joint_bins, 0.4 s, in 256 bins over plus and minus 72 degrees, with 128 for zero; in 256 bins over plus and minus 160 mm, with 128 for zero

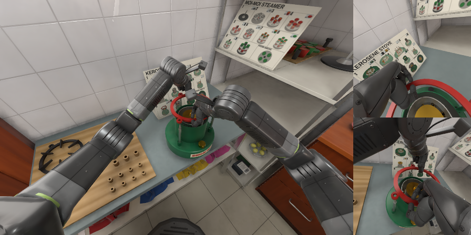R joints 55 26 -50 118 41 -91 69, 454 -20 234, -2 34 -94, 100 6 0, 4, tips 18 32 107, 18 57 109, 6 45 63, -10 43 56, -22 41 51. L joints 62 3 -39 72 28 -81 49, 629 -13 234, 1 -34 -94, -100 -5 0, 3, tips 18 -34 106, 18 -58 108, 6 -45 63, -10 -43 56, -22 -42 51. Torso joints 386. Base. Head 5 45. Camera 76 11 631, 70 6 -71, 9 -100 0

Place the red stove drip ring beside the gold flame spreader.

128 128 128 128 128 128 128 0 128 128 128 128 128 128 128 128 128 128 128 128 128 128 128 128 128 128 128 128 128 128 0 128 128 128 128 128 128 128 128 128 128 128 128 128 128 128 128 128 128 128 128 128
